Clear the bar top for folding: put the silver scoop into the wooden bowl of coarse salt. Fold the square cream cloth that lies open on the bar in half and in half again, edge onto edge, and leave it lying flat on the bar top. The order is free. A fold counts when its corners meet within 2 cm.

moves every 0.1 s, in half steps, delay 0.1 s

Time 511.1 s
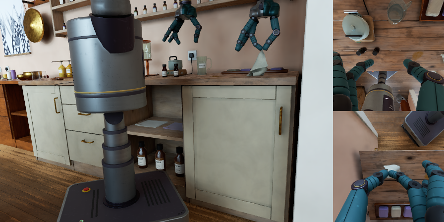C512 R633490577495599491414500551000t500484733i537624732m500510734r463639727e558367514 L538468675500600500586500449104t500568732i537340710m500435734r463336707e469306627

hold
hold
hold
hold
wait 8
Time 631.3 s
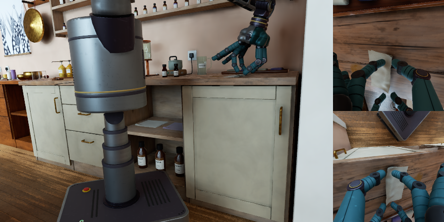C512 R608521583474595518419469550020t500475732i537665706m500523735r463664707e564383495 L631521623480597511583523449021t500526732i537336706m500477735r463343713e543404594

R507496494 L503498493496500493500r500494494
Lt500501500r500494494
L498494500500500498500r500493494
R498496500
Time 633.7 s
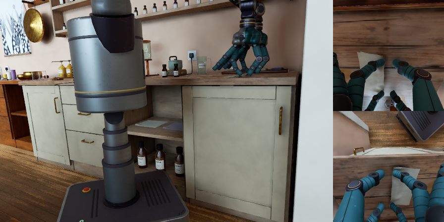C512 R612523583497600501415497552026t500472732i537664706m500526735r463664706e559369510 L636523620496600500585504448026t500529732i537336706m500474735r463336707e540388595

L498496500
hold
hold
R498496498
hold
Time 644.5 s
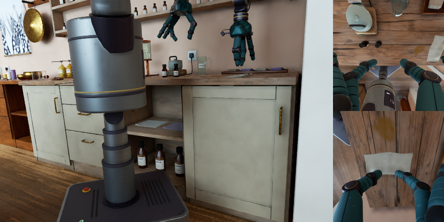C512 R613510611500600500556500583044t500463732i537664706m500535735r463664706e548362541 L530463668500600500586500449080t500555732i537336706m500447735r463336707e463301617

R498542498
R498534498500502498500
R495530497 L497496497
R496524499
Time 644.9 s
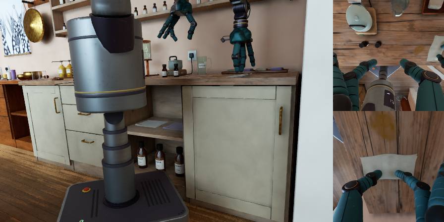C512 R613520611499600499558501582044t500463732i537664707m500535735r463664706e549368544 L530463668500600500586500449080t500555732i537336706m500447735r463336707e463301617

R498522498
R499516496
hold
hold
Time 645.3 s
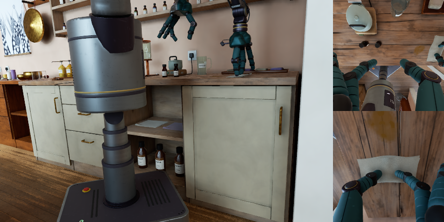C512 R613524611500600499557501582043t500463732i537664707m500534734r463664706e550371545 L530463668500600500586500449080t500555732i537336706m500447735r463336707e463301617

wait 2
R498500498
R498502498
R498506498
R497506497
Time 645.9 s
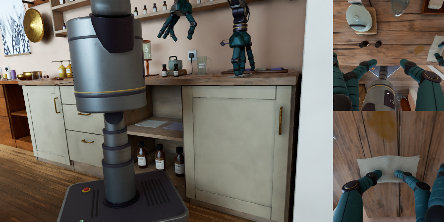C512 R613524611500600499557500582043t500462732i537664707m500534734r463664706e550371545 L530463668500600500586500449080t500555732i537336706m500447735r463336707e463301617

Rm500502501
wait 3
Rt500504500m500497501
hold
Rt500504500m500496500
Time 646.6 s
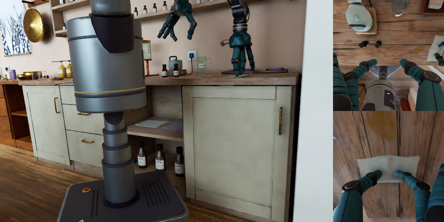C512 R613524611500600500557500582040t500464732i537664707m500532734r463664706e550371545 L530463668500600500586500449080t500555732i537336706m500447735r463336707e463301617

Rt500504500m500496500
Rt500504500m500496500
R497504497t500504500m500496500
Rt500504501m500497501
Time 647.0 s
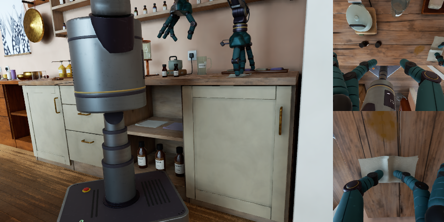C512 R613524611500600499557501582032t500468731i537664707m500529734r463664706e550372545 L530463668500600500586500449080t500555732i537336706m500447735r463336707e463301617

Rt500504501m500497501
R497506497t500504500m500496500
Rt500505500m500495500
Rt500501500
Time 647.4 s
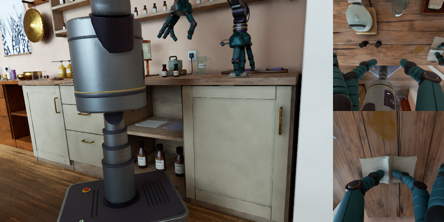C512 R613524611500600499557501582025t500471732i537664707m500525734r463664706e550372546 L530463668500600500586500449080t500555732i537336706m500447735r463336707e463301617

R498504498502500500500m500496500
Rm500496500
Rm500496500
R498506498m500496500
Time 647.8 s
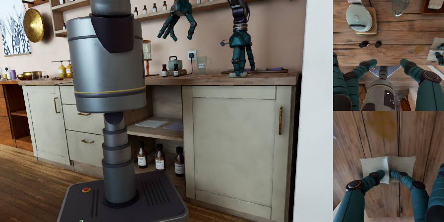C512 R613524611500600499557501582019t500472732i537664707m500520734r463664706e550372546 L530463668500600500586500449080t500555732i537336706m500447735r463336707e463301617

Rm500496500
Rm500496500
R497504497m500496500
Rm500496500
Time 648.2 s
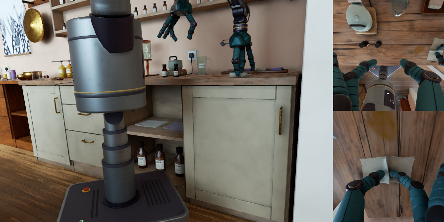C512 R613524611500600499557501582014t500472732i537664707m500514734r463664706e550372546 L530463668500600500586500449080t500555732i537336706m500447735r463336707e463301617

R497506497m500496500
Rm500496500
Rm500496500
R498504498m500496500
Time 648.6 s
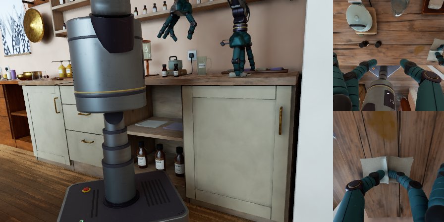C512 R613524611500600499557501582010t500472732i537664707m500510734r463664706e550372546 L530463668500600500586500449080t500555732i537336706m500447735r463336707e463301617

Rm500496500
R498506498m500501500
Rt500511497i500497502m500486494r500496504
Rt500521492i500493506m500472484r500491507
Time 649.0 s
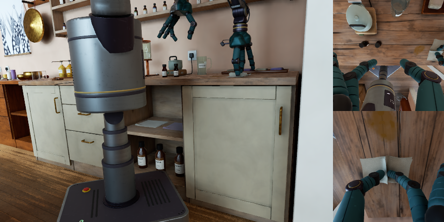C512 R613524611500600499557501582003t500474731i537663708m500505733r463664707e550372546 L530463668500600500586500449080t500555732i537336706m500447735r463336707e463301617

Rt500527488i500490508m500463477r500490508
Ri500490508m500464478r500490508
Rt500526489i500490508r500490507
Ri500490507r500490507
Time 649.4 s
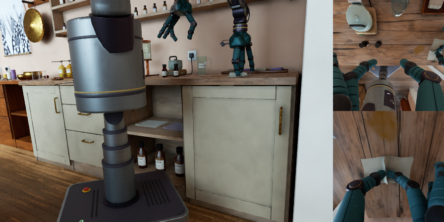C512 R613525611500600499558501582000t500476730i537651717m500504732r463651718e550372546 L530463668500600500586500449080t500555732i537336706m500447735r463336707e463301617

Ri500489507r500489507
Ri500489507r500489507
R498496498i500489506r500489506
R498486498i500489506r500489506
